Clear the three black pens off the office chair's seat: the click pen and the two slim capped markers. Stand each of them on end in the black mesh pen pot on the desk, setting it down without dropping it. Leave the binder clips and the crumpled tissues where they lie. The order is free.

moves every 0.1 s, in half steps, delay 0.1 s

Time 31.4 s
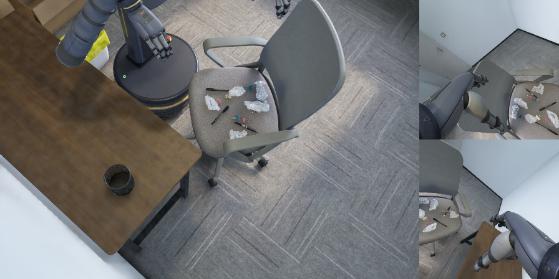C567 R468714423500600500578500437096t515488623i521606624m504606625r487607622l472604602e399725418 L562711467500600500422500562096t515512623i521394624m504394625r487393622l472396602e563709545

hold
Rm500498500
Ri498500500m500481499r500489501l500498501
Ri496500500m500456485r500458494l502476507
Ri495500500m502444462r502436467l506446496
Rm502457456r503447447l507438468
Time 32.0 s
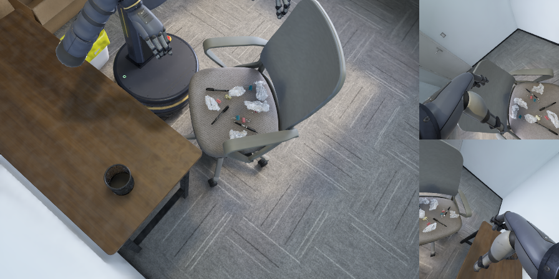C567 R468714423500600500578500437087t515488623i518605624m504574618r487579621l473591608e400725418 L562711467500600500422500562096t515512623i521394624m504394625r487393622l472396602e563709545

Ri498500500m502481467r502476454l504461454
Rr501496475l502487462
Rm500499494l500501484
Rt500501500i499499500m500500496r500500496l501500495
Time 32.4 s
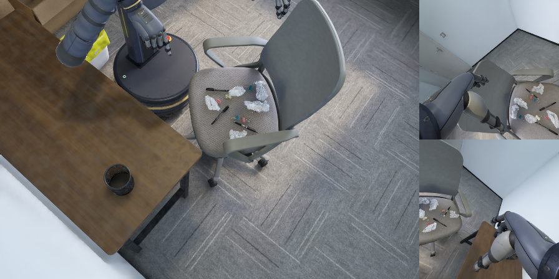C567 R468714423500600500578500437072t515488623i516605624m506544578r490540569l478539563e400725418 L562711467500600500422500562096t515512623i521394624m504394625r487393622l472396602e563709545

R506496502t500509501i499491501l501500497
R514490504t500512501i500489501e513486497
R528484504t500514500i500485497l500500499e522478496
R542480505t500512494i500487490e537474494
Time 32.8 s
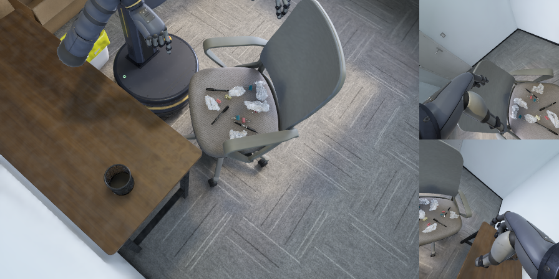C567 R470712423500600500578500437057t515497624i515595625m506544575r490540566l479539560e401724418 L562711466500600500422500562096t515512623i521394624m504394625r487393622l472396602e563709545

R561490504t500513487i501485483e543474493
R582508502t500512484i501489486e539472494
R589544500t501510487i502490492e521480498
R587580499t501513493i501490498e513502497
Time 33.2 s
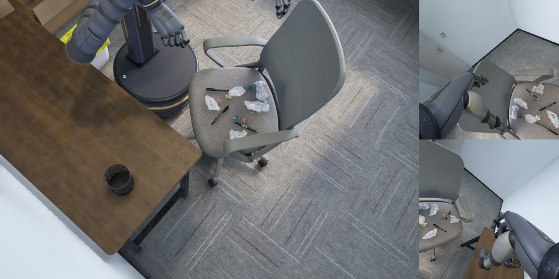C567 R485712424500600500578500437031t516514611i516577608m506544575r490540566l479539560e409718416 L562711467500600500422500562096t515512623i521394624m504394625r487393622l472396602e562709545

R577604498i500495500e514528495
R567614498t501508500i500495500
R559620497t500501500i500498499m500500499
R554622498t500503498i501491496m500500497r500500498l500500498
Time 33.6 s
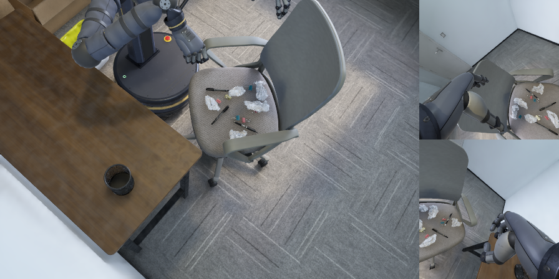C567 R501734423499600500578501437016t517525607i517569608m506544575r490540566l478539560e413721415 L562711466500600500422500562096t515512623i521394624m504394625r487393622l472396602e563709545

R549628501t500500499i500497500m501500500r500500501l501500500
R542634505t501502500i500499501m500500501r500500501
R536636506t501504500i501497500m500500501r500500501l501500500
R532634503t501512496i502489495m500500497r500500497l500500498
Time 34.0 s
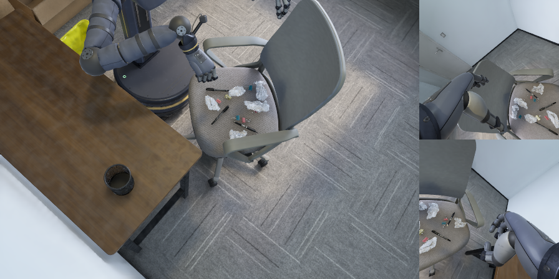C567 R511762423499600500578501438013t517526606i517566607m506544574r490540566l479539560e417732415 L562711467500600500422500562096t515512623i521394624m504394625r487393622l472396602e563709545

R532630503t500502499i500498499m500499500r500500499l500500499
R532628505t500497501i499505502m500500501r500500501l500500501
R528628505
R523630508
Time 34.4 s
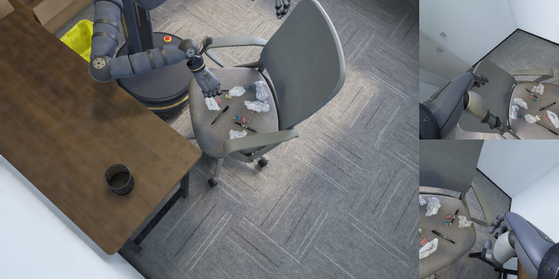C567 R518789424499600500578501438009t518530605i518564607m506543574r490540565l479539559e420743416 L562711467500600500422500562096t515512623i521394624m504394625r487393622l472396602e563709545

R522630510t500499501
R523630508
R521630508
R518632511
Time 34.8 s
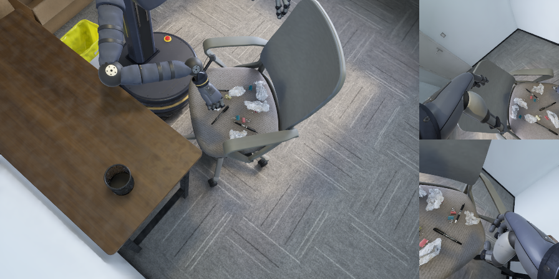C567 R523817425499600500578501438012t518528606i518566608m506544574r490540566l479539560e426755420 L562711467500600500422500562096t515512623i521394624m504394625r487393622l472396602e563709545

R513626512
R508612510
R506596510
R508578508
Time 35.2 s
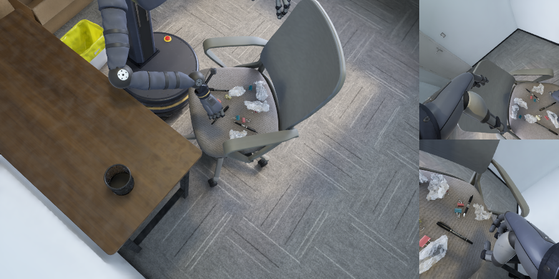C567 R526842428499600500578501438012t518528607i518566608m506544574r490540566l479539560e431767425 L562711467500600500422500562096t515512623i521394624m504394625r487393622l472396602e563709545

R507556506
R503534503
R499518502
hold
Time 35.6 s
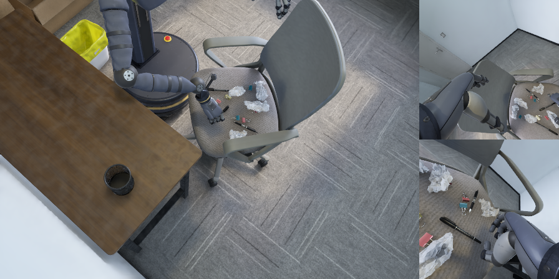C567 R527853429500600500578500438012t518528607i518566608m506544574r490540566l479539560e434773430 L562711467500600500422500562096t515512623i521394624m504394625r487393622l472396602e563709545

hold
R500500500
R501506502
R503514505
R504526507
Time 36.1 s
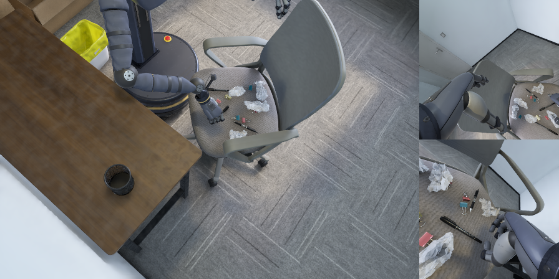C567 R527854429500600500578500437012t518528607i518566608m506544574r490540566l479539560e435774430 L562711467500600500422500562096t515512623i521394624m504394625r487393622l472396602e563709545

R506538508500502500500e517514513
R506542508e525506509
R507540506e532492503
R503530503e532484498
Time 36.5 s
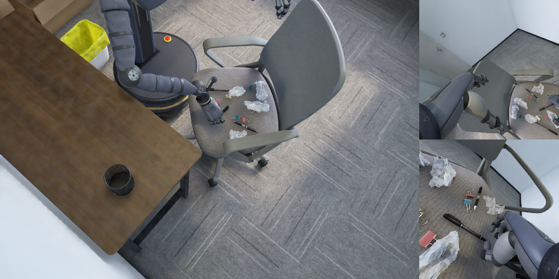C567 R529861431500600500577500437012t518528607i518566608m506544574r490540566l479539560e438776432 L562711467500600500422500562096t515512623i521394624m504394625r487393622l472396602e562709545

R502518501e524484496
R498508499e511492497
R499504502e504498499
hold
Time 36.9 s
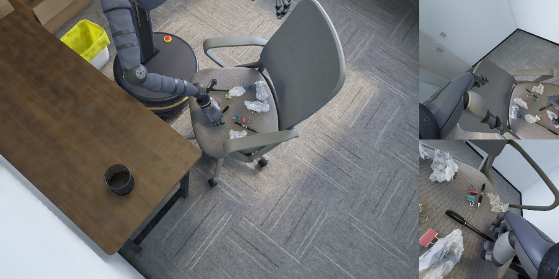C567 R529866431500600500577500437012t518528607i518566608m506544574r490540566l479539560e443773432 L562711467500600500422500562096t515512623i521394624m504394625r487393622l472396602e562709545

hold
hold
R498504499e504494499
R498508499e513490497
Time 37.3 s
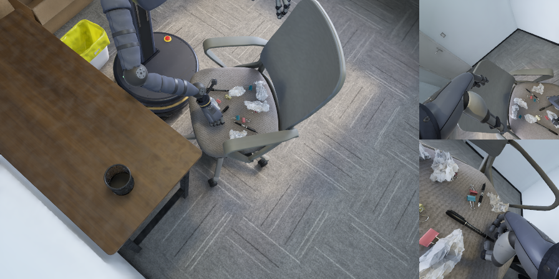C567 R529866431500600500577500437012t518528607i518566608m506544574r490540566l479539560e444773432 L562711467500600500422500562096t515512623i521394624m504394625r487393622l472396602e562709545

R500512500e517488498
R499512502e516490500
R500512500e516490500
R500512500e518490501
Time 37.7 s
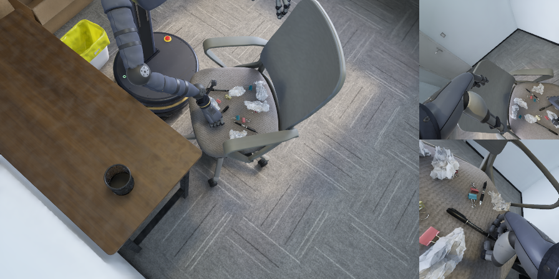C567 R529869431500600500577500437012t518528607i518566608m506544574r490540566l479539560e447771432 L562711467500600500422500562096t515512623i521394624m504394625r487393622l472396602e563709545

R500510500e518490501
R500500500e498502499 L500500500
hold
R498500499
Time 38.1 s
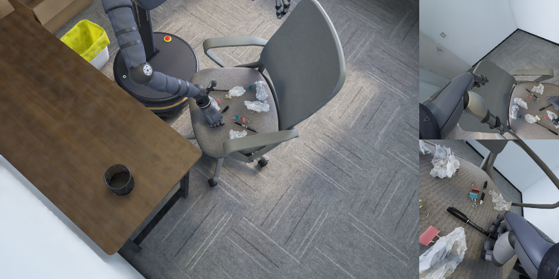C567 R529869431500600500577500437012t518528606i518566607m506544574r490540566l479539560e449770432 L562711467500600500422500562096t515512623i521394624m504394625r487393622l472396602e563709545

hold
hold
hold
Rt500504500i500497501
Rt500505500i500495500
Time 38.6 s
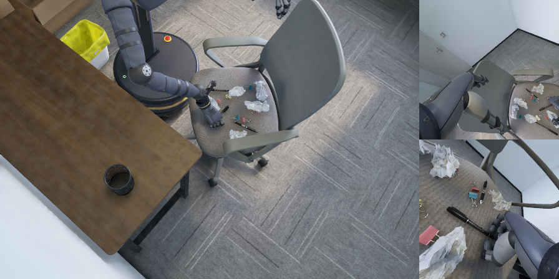C567 R529869431500600500577500437012t518528606i518566608m506544574r490540566l479539560e448770432 L562711467500600500422500562096t515512623i521394624m504394625r487393622l472396602e562709545

R498500499
Ri501495500
Rt500501500i501495500
Rt500501500i501495500
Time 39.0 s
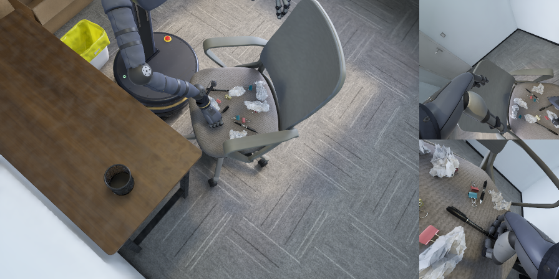C567 R529869431500600500577500437004t518533607i518561608m506544574r490540566l479539560e448770432 L562711467500600500422500562096t515512623i521394624m504394625r487393622l472396602e562709545

Rt500502500i500495500
Rt500503500i500495500
Rt500503500i500495500
Rt500499500i500499500
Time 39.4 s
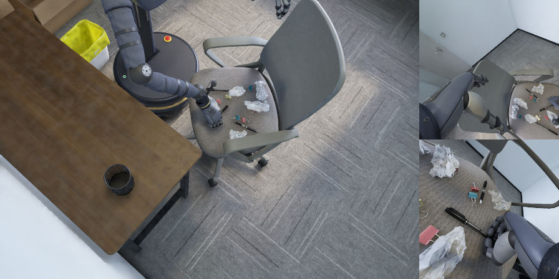C567 R529869431500600500577500437000t518535607i519555608m506544574r490540566l479539560e448770432 L562711467500600500422500562096t515512623i521394624m504394625r487393622l472396602e562709545

Rt500501498i500498498m500500499r500500499l500500499
Rt501504497i501496497m500500497r500500497l500500497
Rt501505497l501500497
Rt501506498i501495498m500500497r500500497
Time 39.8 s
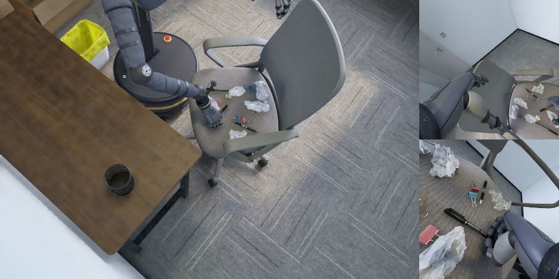C567 R528870431500600500577500437000t518535606i519554607m506544572r490540564l479539558e448770432 L562711467500600500422500562096t515512623i521394624m504394625r487393622l472396602e562709545

R500490500m500500497r500500497l501501497
R500480500m500500497
R499462498t500505498i501495498m500500497r500500497
R497444497m500500497r500500497l500500498
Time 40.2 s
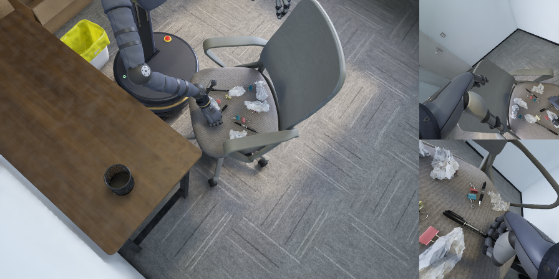C567 R528867431500600500577500437000t518536606i519554608m506544569r490540561l479540555e448769431 L562711467500600500422500562096t515512623i521394624m504394625r487393622l472396602e562709545

R490424491
R484408483499500502500m500500497r500501497l500500498
R478392475497504503500
R473380470492506506500
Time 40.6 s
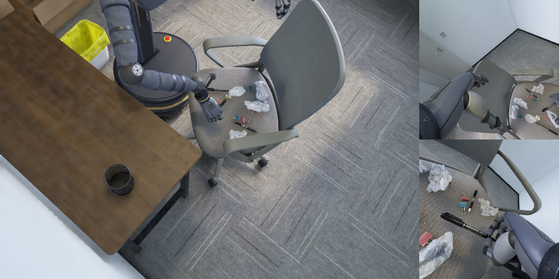C567 R526849428500600499577500436000t517536606i519554608m506544565r490540558l479540553e442760424 L562711467500600500422500562096t515512623i521394624m504394625r487393622l472396602e562709545

R466376464489508509500i501495497m500501498r500501499l500501499
R458376457488510513500
R453382452488514515500
R451388445485516517500t501505498i500495497r499501499l500501499e467430485
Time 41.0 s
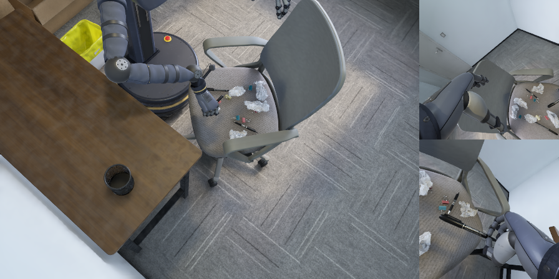C567 R518823420493599491573499431000t517536606i520554608m506545563r490541557l478541552e433745417 L562711467500600500422500562096t515512623i521394624m504394625r487393622l472396602e562709545

R447394444485516519500
R445398443483518522500
R444402441483518524500
R444406439481520524500
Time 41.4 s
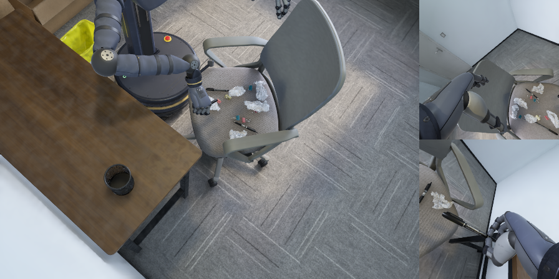C567 R506800408478596482563500423000t517536606i519554608m506545563r490542556l478542551e426732415 L562711467500600500422500562096t515512623i521394624m504394625r487393622l472396602e562709545

R441412434482522526500
R438416431482522528500
R434418430484522529500
R430422431484522529500
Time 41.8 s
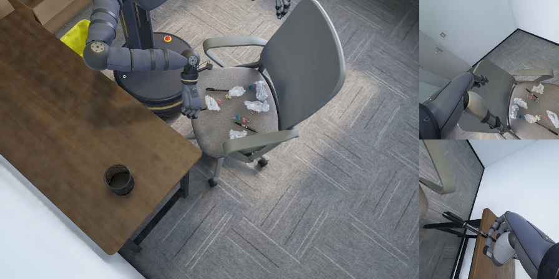C567 R492782393458587475551500414000t517536606i519554608m506545563r490542556l478542551e422723415 L562711467500600500422500562096t515512623i521394624m504394625r487393622l472396602e562709545

R427426426486522529500
R424430421486522529500
R425432419488520530500
R427434418490520530500
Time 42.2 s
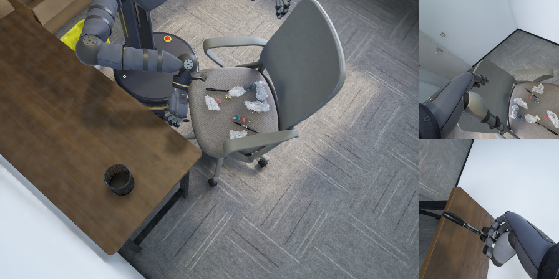C567 R475765377437573475536500407000t517536606i519554608m506545563r490542556l478542551e417718415 L562711467500600500422500562096t515512623i521394624m504394625r487393622l472396602e562709545

R425434419490520528500
R422436421491518526500
R419440418493516527500
R418444413493516525500e496474505
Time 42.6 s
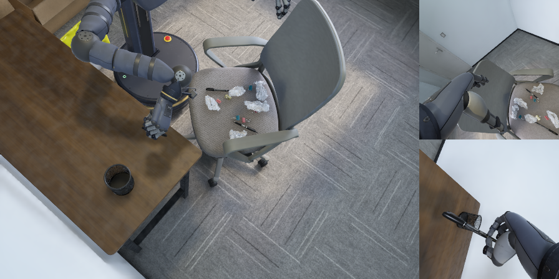C567 R458751360420557482523500403000t517536606i519554608m506545563r490542556l478542551e415714416 L562711467500600500422500562096t515512623i521394624m504394625r487393622l472396602e562709545

R419450409494514521500e503470505
R419458409495512519500
R423470417498508516500
R429480427496506514500
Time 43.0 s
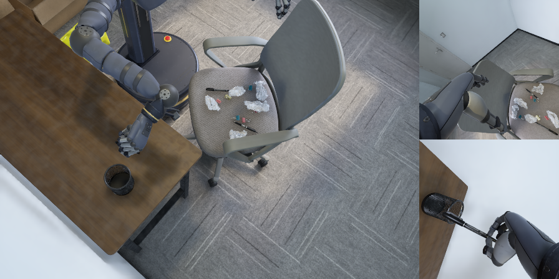C567 R440740341411543490512500401000t517536606i519554608m506545563r490542556l478542551e415710417 L562711467500600500422500562096t515512623i521394624m504394625r487393622l472396602e563709545

R440488440497504510500
R449492451498502506500
R464494465
R477498477498498501500
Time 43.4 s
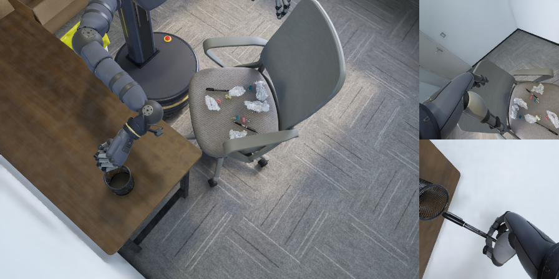C567 R427737329408538493508501400000t517536606i519554608m506545563r490542556l478542551e416711417 L562711466500600500422500562096t515512623i521394624m504394625r487393622l472396602e563709545

R491500487
hold
hold
hold
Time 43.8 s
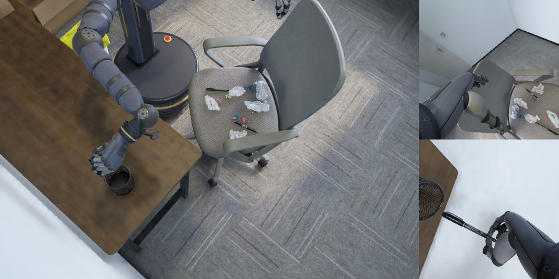C567 R425737327408538492509500400000t517536606i519554608m506545563r490542556l478542551e417711416 L562711466500600500422500562096t515512623i521394624m504394625r487393622l472396602e563709545

R505504504499500502500
R511512507497500503500
R514526508493500509500
R514540510488500515500i501494496r500501500
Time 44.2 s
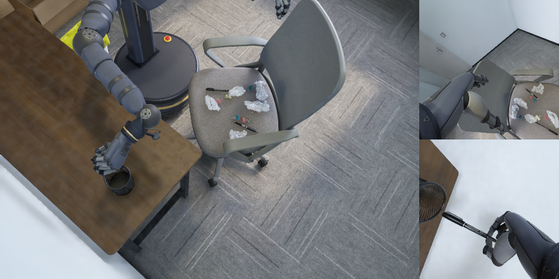C567 R426739328407536491509498400000t517536606i519554608m506545563r490542556l478542551e417712416 L562711467500600500422500562096t515512623i521394624m504394625r487393622l472396602e562709545

R511554507486502519500
R503566505487502517500
R496578505491502510500
R493582509
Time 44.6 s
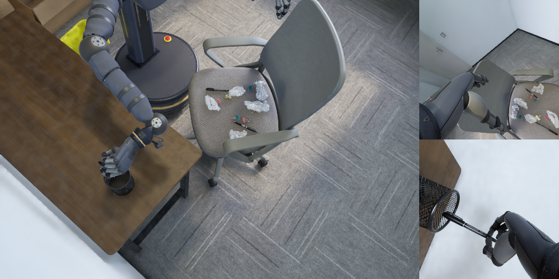C567 R428751329403523489508490401000t518536606i519553608m506545563r490543556l478542551e420717415 L562711466500600500422500562096t515512623i521394624m504394625r487393622l472396602e562709545

R492574506
R493562502
R496544501
R498528499
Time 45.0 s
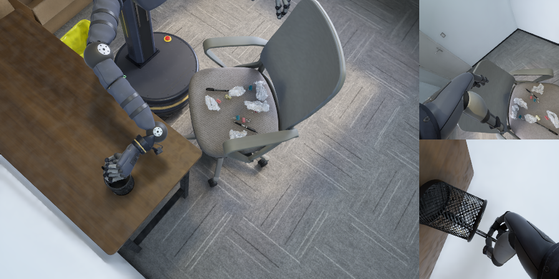C567 R426766330403522490508489401000t518536606i519553608m506545563r490543556l478542551e422724415 L562711466500600500422500562096t515512623i521394624m504394625r487393622l472396602e563709545

R500512500
hold
hold
hold
R500500500
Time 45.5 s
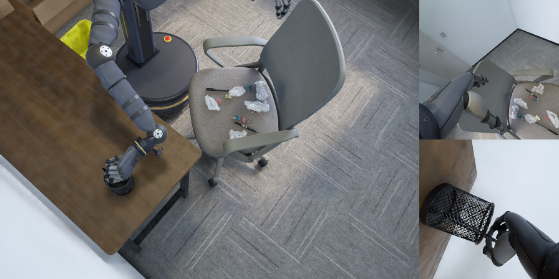C567 R426769330403523490508490401000t518536606i519553608m506545563r490543556l478542551e423726415 L562711467500600500422500562096t515512623i521394624m504394625r487393622l472396602e563709545

R499504502
R501506502
R499506502
R499508502
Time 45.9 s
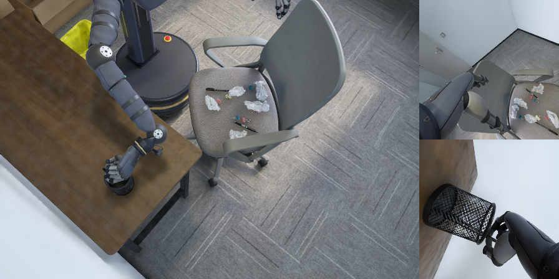C567 R426769330403523490508489401000t517536606i519553608m506545563r490543556l478542551e423726415 L562711467500600500422500562096t515512623i521394624m504394625r487393622l472396602e563709545

R500498500
Rt502504499
hold
hold
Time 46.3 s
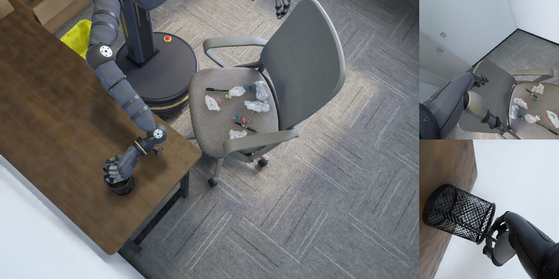C567 R426769330403523490508490401000t517536606i519553608m506545563r490543556l478542551e423726415 L562711466500600500422500562096t515512623i521394624m504394625r487393622l472396602e563709545

R499500502
hold
R498500501t501503499i501497498
R498500501t500501500i500499500
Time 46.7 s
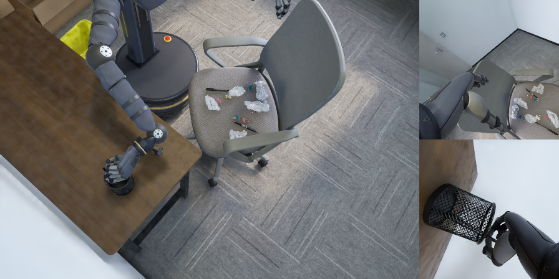C567 R426769330403523490508490401000t518536606i519553608m506545563r490543556l478542551e423726415 L562711467500600500422500562096t515512623i521394624m504394625r487393622l472396602e563709545

R496500501t500499500i500501500
R496500501t500497500i500503500
R499496504t500496501i499504500
R502488507t500493500i499510500m500499502r500499502l500499501
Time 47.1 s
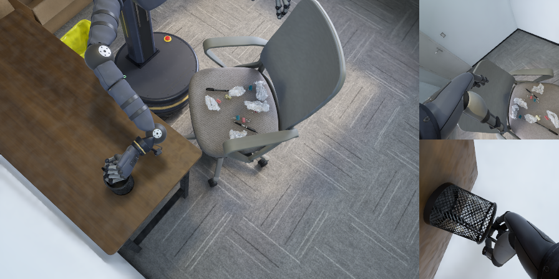C567 R425769331403523490508490401001t518534606i519556608m506545563r490543556l478542551e422726415 L562711467500600500422500562096t515512623i521394624m504394625r487393622l472396602e563709545

R510478515t499491500i498511500m500499506r500500504l500498504
R520470526t499495499m500498507r500499504l501497504
R531462540m500499507r500498507l501499505
R540462557m500500505
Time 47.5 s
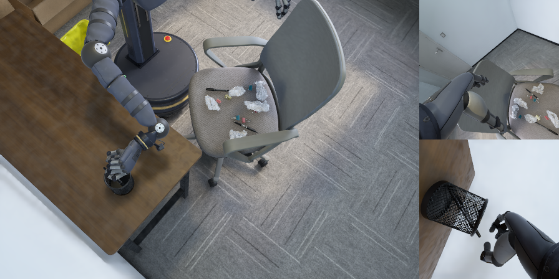C567 R429764335403523490508490401014t517526606i517567608m506543569r490542560l478539555e420723415 L562711466500600500422500562096t515512623i521394624m504394625r487393622l472396602e562709545

R551466578501500498500m500501504r500499505l500500503
R560478599502500492500
R563490611502500486500l500500502
R562504613503502482500e512472503
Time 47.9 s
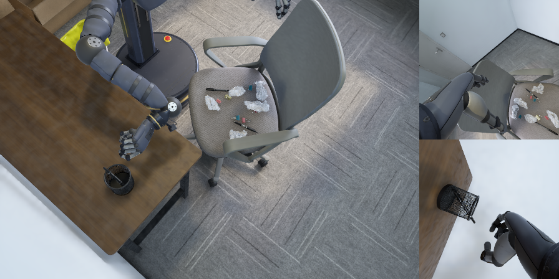C567 R440759353404527488509490401014t517526606i517567608m506544574r490540566l478539558e417718415 L562711467500600500422500562096t515512623i521394624m504394625r487393622l472396602e562709545

R559514611504502478500e531444508
R554518614505502474500e538428514
R551520618506502471500e535440516
R553526616507502467500e532462511
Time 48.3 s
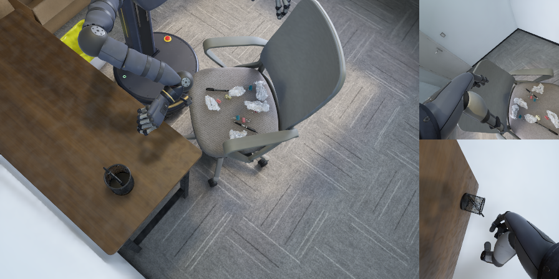C567 R452762377410543489508491401014t517526606i517567608m506544574r490540566l478539559e422708417 L563711467500600500422500562096t515512623i521394624m504394625r487393622l472396602e562709545

R552536612508502465500e528484505
R551540609506502462500e523500500
R550544605507502460500
R551546601507504458500
